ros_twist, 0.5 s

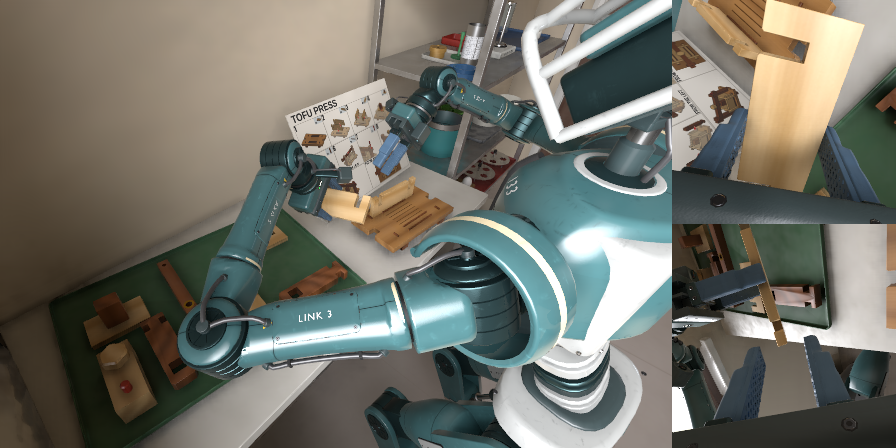R 405 30 1057, -6 70 -71, 7 -70 -71, 34. L 441 141 984, 13 -62 -78, -40 68 -61, 59. Base. Camera -54 525 1448, 59 -48 -64, -61 -79 3

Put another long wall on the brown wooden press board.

right_twist: {linear: {x: 0.000, y: 0.000, z: 0.000}, angular: {x: 0.00, y: 0.00, z: 0.00}}
right_gripper: {position: 0.034}
left_twist: {linear: {x: -0.022, y: -0.062, z: 0.013}, angular: {x: -0.11, y: -0.28, z: -0.46}}
left_gripper: {position: 0.049}
cmd_vel: {linear: {x: 0.000, y: 0.000}, angular: {z: 0.000}}
